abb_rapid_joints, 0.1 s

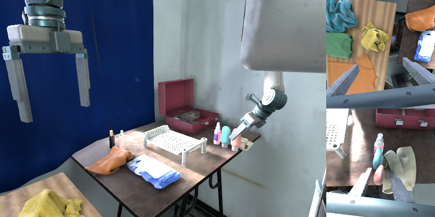R joints 26 80 -121 128 -37 -72 139, 194 -496 75, 52 -24 -82, -41 -91 1, 52. L joints 77 46 -80 126 -97 96 -101, 483 199 343, 0 0 -100, 0 -100 0, 128. Torso joints 903. Base. Camera 70 454 461, 47 -84 -27, -87 -49 1
T_ROB_R: MoveAbsJ [25.8,79.8,-121.3,128.3,-36.8,-72.0,139.4], vmax, fine, tool0;
T_ROB_R: g_MoveTo 52.0;
T_ROB_L: MoveAbsJ [76.8,45.6,-79.5,126.0,-96.9,96.2,-100.8], vmax, fine, tool0;
T_ROB_L: g_MoveTo 128.0;
Set_torso [902.7];
Set_base [0.0,0.0,0.0];

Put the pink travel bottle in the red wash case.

T_ROB_R: g_MoveTo 47.1;
